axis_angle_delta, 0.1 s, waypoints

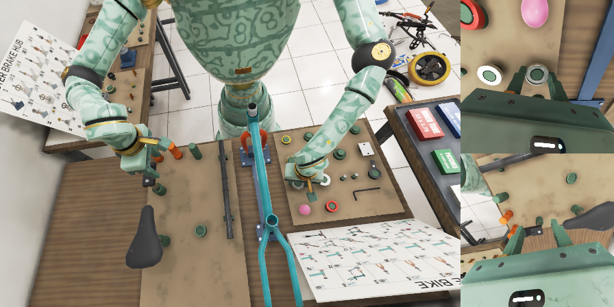R 494 -288 273, 0 0 -100, 100 1 0, 54. L 531 137 32, 0 0 -100, -25 -97 0, 45. Base. Camera 746 -36 787, -44 -7 -90, 10 99 -13

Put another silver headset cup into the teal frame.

left position: -0.1 0.1 2.7; rotation: -0.15 -0.96 0.21 0.1; gripper: 3.5
base: -0.1 0.0 0.0
